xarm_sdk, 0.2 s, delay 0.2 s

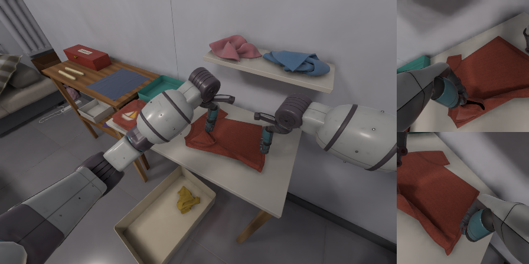R 683 -170 801, -36 2 -93, 93 -8 -36, 0, tips 18 58 149, 26 68 154, 6 65 153. L 732 74 835, -31 3 -95, -95 8 31, 0, tips 18 -51 153, 30 -59 152, 6 -66 154. Base. Head 12 48. Camera 216 16 1382, 65 14 -74, 21 -98 0
right.set_servo_cartesian([682.9, -169.7, 801.1, -158.9, 0.4, 85.2])
right.set_gripper_position(0)
right.move_thumb(18.3, 58.0, 149.3)
right.move_index(25.8, 68.1, 154.0)
right.move_middle(6.0, 64.5, 152.6)
left.set_servo_cartesian([732.4, 74.0, 834.8, 161.7, 0.2, -95.0])
left.set_gripper_position(0)
left.move_thumb(17.6, -50.6, 153.3)
left.move_index(29.7, -59.1, 152.5)
left.move_middle(6.3, -65.8, 154.2)
base.move(0.0, 0.0, 0.0)
head.move(12.0, 48.0)

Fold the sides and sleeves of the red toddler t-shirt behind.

right.set_servo_cartesian([694.2, -171.5, 796.8, -156.1, 0.2, 85.2])
right.move_thumb(25.2, 81.0, 138.3)
right.move_index(28.6, 46.5, 144.6)
right.move_middle(6.8, 57.2, 148.4)
left.set_servo_cartesian([753.9, 71.8, 818.5, 160.8, 0.0, -95.1])
left.move_thumb(22.6, -68.5, 147.3)
left.move_index(29.1, -54.4, 150.6)
left.move_middle(6.0, -61.4, 151.7)
base.move(0.2, 0.0, 0.0)
